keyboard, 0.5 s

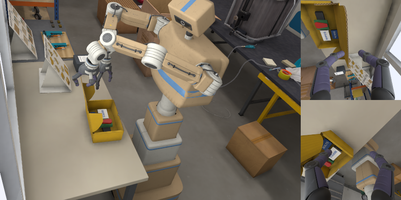R -76 980 1292, 3 100 -8, 51 5 86, 100, tips 0 -58 146, 0 58 147. L -160 819 1044, -23 95 20, -92 -15 -36, 35, tips 0 27 145, 0 -24 145. Base. Camera 1942, 13 62 77, 98 -21 0

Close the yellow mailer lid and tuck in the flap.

R> a54 r22 w5 k2 e19 l3 z17 thumb 0 -6 0 index 0 6 0 L> z12
